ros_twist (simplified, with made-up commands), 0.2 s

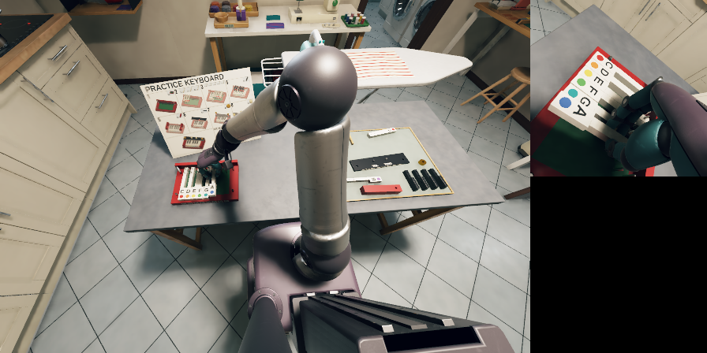R 378 327 60, -5 1 -100, -4 100 1, 8, tips 15 35 124, 24 58 125, 6 57 125, -10 43 56, -22 42 51. Base. Head -4 60. Camera 8 150 665, 50 -4 -87, -8 -100 0

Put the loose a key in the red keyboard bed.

twist: {linear: {x: -0.001, y: 0.004, z: -0.023}, angular: {x: -0.04, y: -0.03, z: -0.09}}
gripper: {position: 0.000}
thumb: {thumb_x: 0.000, thumb_y: 0.000, thumb_z: 0.000}
index: {index_x: 0.000, index_y: 0.003, index_z: 0.005}
middle: {middle_x: 0.000, middle_y: 0.000, middle_z: 0.000}
ring: {ring_x: 0.000, ring_y: 0.000, ring_z: 0.000}
little: {little_x: -0.002, little_y: -0.001, little_z: -0.006}
cmd_vel: {linear: {x: 0.000, y: 0.000}, angular: {z: 0.00}}
head: {pan: 0.00, tilt: 0.00}
